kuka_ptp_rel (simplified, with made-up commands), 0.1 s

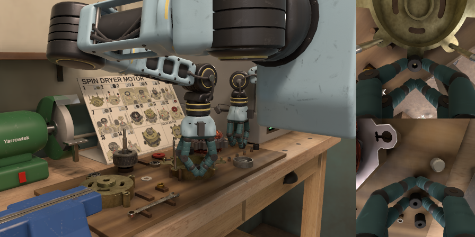R joints 88 71 -108 100 -94 70 -72, 449 -373 32, 0 0 -100, 19 -98 0, 0, tips 19 -6 131, 19 8 131, -19 16 131, -19 -17 131. L joints 88 18 -105 114 -98 76 -34, 333 -4 59, 0 0 -100, -66 -76 0, 14, tips 19 14 130, 19 -16 130, -19 -6 131, -19 5 131. Torso joints 762. Base. Camera -135 573 318, 67 -72 -18, -74 -68 0

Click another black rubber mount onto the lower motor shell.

R: PTP_REL {A1 0.67, A2 0.38, A3 0.48, A4 0.90, A5 0.16, A6 1.12, A7 1.92}
R: SET_index({index_x 0.0, index_y 2.3, index_z 0.6})
R: SET_middle({middle_x 0.0, middle_y 1.0, middle_z -0.3})
R: SET_ring({ring_x 0.0, ring_y -1.7, ring_z -0.3})
L: PTP_REL {A1 0.24, A2 0.22, A3 0.20, A4 0.39, A5 0.23, A6 0.20, A7 0.09}
L: GRIP(12.7)
L: SET_thumb({thumb_x 0.0, thumb_y 3.1, thumb_z 1.1})
L: SET_index({index_x 0.0, index_y -5.1, index_z 1.0})
L: SET_middle({middle_x 0.0, middle_y -5.0, middle_z 2.0})
L: SET_ring({ring_x 0.0, ring_y 5.1, ring_z 2.0})
